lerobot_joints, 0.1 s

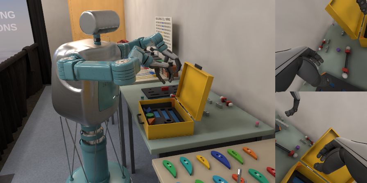R joints 104 10 -85 119 40 -86 80, 468 89 986, 28 12 -95, 84 45 30, 17, tips 15 31 124, 21 62 126, 4 63 125. L joints 99 90 -70 139 74 -76 51, 427 336 981, 1 0 -100, -100 0 -1, 50, tips 15 -14 125, 21 -79 125, 4 -79 125. Torso joints 213. Base. Camera 822 -1072 1347, -39 86 -33, 92 40 -5
{"right_j1.pos": 103.6, "right_j2.pos": 10.3, "right_j3.pos": -84.8, "right_j4.pos": 119.3, "right_j5.pos": 39.9, "right_j6.pos": -86.1, "right_j7.pos": 80.5, "right_grip.pos": 17, "right_thumb_x.pos": 15.1, "right_thumb_y.pos": 30.9, "right_thumb_z.pos": 124.2, "right_index_x.pos": 21.1, "right_index_y.pos": 62.5, "right_index_z.pos": 125.6, "right_middle_x.pos": 4.1, "right_middle_y.pos": 62.6, "right_middle_z.pos": 125.3, "left_j1.pos": 98.6, "left_j2.pos": 89.9, "left_j3.pos": -70.1, "left_j4.pos": 138.6, "left_j5.pos": 73.9, "left_j6.pos": -76.2, "left_j7.pos": 50.9, "left_grip.pos": 52, "left_thumb_x.pos": 15.5, "left_thumb_y.pos": -14.1, "left_thumb_z.pos": 124.6, "left_index_x.pos": 20.9, "left_index_y.pos": -79.3, "left_index_z.pos": 125.4, "left_middle_x.pos": 3.9, "left_middle_y.pos": -79.3, "left_middle_z.pos": 125.2, "t1.pos": 212.9, "forward.pos": 0.0, "left.pos": 0.0, "turn_left.pos": 0.0}

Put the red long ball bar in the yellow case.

{"right_j1.pos": 101.2, "right_j2.pos": 3.5, "right_j3.pos": -88.4, "right_j4.pos": 111.8, "right_j5.pos": 33.5, "right_j6.pos": -81.1, "right_j7.pos": 80.7, "right_grip.pos": 17, "right_thumb_x.pos": 15.4, "right_thumb_y.pos": 31.4, "right_thumb_z.pos": 124.6, "right_index_x.pos": 21.1, "right_index_y.pos": 62.4, "right_index_z.pos": 125.6, "right_middle_x.pos": 4.1, "right_middle_y.pos": 62.5, "right_middle_z.pos": 125.3, "left_j1.pos": 98.5, "left_j2.pos": 89.9, "left_j3.pos": -70.2, "left_j4.pos": 138.7, "left_j5.pos": 73.8, "left_j6.pos": -76.0, "left_j7.pos": 50.9, "left_grip.pos": 53, "left_thumb_x.pos": 15.5, "left_thumb_y.pos": -13.8, "left_thumb_z.pos": 124.6, "left_index_x.pos": 20.9, "left_index_y.pos": -79.4, "left_index_z.pos": 125.4, "left_middle_x.pos": 4.5, "left_middle_y.pos": -79.7, "left_middle_z.pos": 125.9, "t1.pos": 213.4, "forward.pos": 0.0, "left.pos": -0.3, "turn_left.pos": 0.0}
